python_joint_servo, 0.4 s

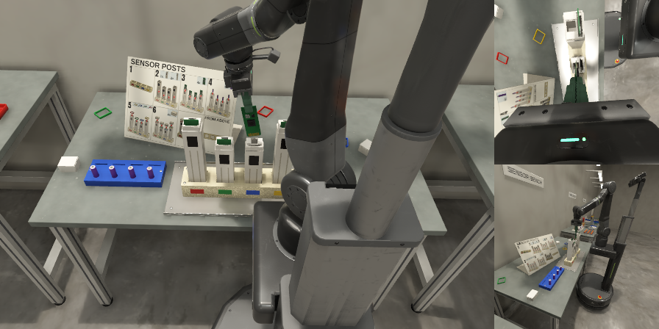R joints -44 15 108 -8 65 -42, 353 150 342, 0 -18 -98, -100 0 0, 1. Torso joints 499. Base. Camera -431 152 926, 70 0 -72, 2 -100 2
arm.servo_j([-0.761, 0.256, 1.878, -0.147, 1.140, -0.737])
arm.gripper.move(0.001)
torso.move(0.499)
base.move(0.000, 0.000, 0.000)

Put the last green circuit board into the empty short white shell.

arm.servo_j([-0.772, 0.242, 1.925, -0.147, 1.112, -0.722])
arm.gripper.move(0.000)
